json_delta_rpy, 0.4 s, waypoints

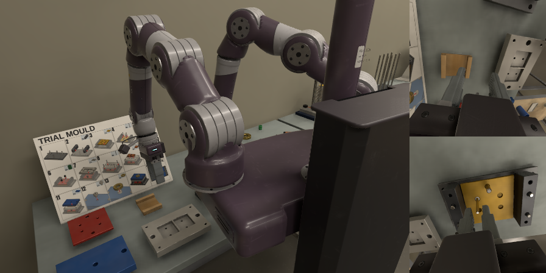R 361 25 102, 0 0 -100, 17 -99 1, 18. L 394 249 121, -26 -4 -96, -95 -15 26, 45. Base. Camera -378 387 644, 83 -34 -44, -40 -91 -5

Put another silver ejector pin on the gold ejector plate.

{"right": {"position": {"x": 17.0, "y": -49.8, "z": 21.9}, "rotation": {"roll": -0.1, "pitch": 0.1, "yaw": 0.0}}, "left": {"position": {"x": -0.1, "y": 0.1, "z": 0.0}, "rotation": {"roll": 0.1, "pitch": 0.0, "yaw": 0.0}}, "base": {"forward": -0.2, "left": 0.0, "turn_left": 0.0}}
